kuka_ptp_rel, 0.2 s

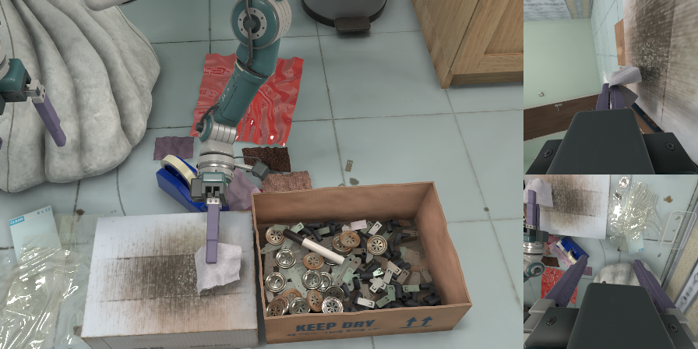R joints 80 38 -81 106 83 -95 68, 330 -131 398, 0 0 -100, 0 -100 0, 80. L joints 34 10 -114 43 -51 -61 59, 434 115 188, 96 -8 -26, -25 2 -97, 2. Torso joints 24. Camera 799 181 986, -55 3 -84, 6 100 -1

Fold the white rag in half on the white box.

R: PTP_REL {A1 0.00, A2 0.14, A3 0.00, A4 0.12, A5 0.02, A6 -0.02, A7 -0.02}
L: PTP_REL {A1 -1.31, A2 -2.55, A3 0.04, A4 -3.42, A5 -0.29, A6 0.20, A7 0.69}
L: GRIP(4.1)
